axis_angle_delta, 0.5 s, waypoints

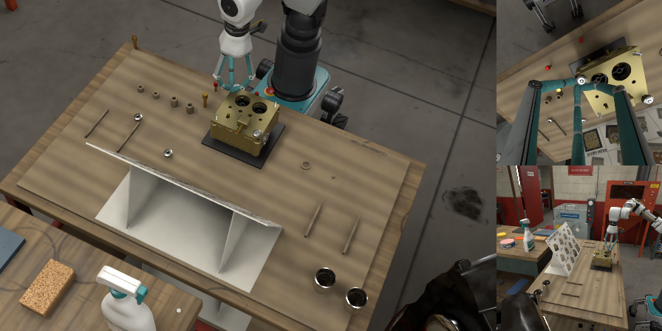R 567 44 127, 0 -1 -100, 78 62 0, 8, tips 0 -13 199, -2 10 196, -7 -1 197. Base. Camera 1451 535 1250, -51 -24 -83, -51 86 7

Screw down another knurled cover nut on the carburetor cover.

position: 0.0 0.1 0.0; rotation: 0.53 0.29 -0.80 0.5; gripper: 0.0; thumb: 0.0 0.8 -0.2; index: 0.7 -0.8 0.1; middle: 0.5 0.2 -0.1
base: 0.0 0.0 0.0
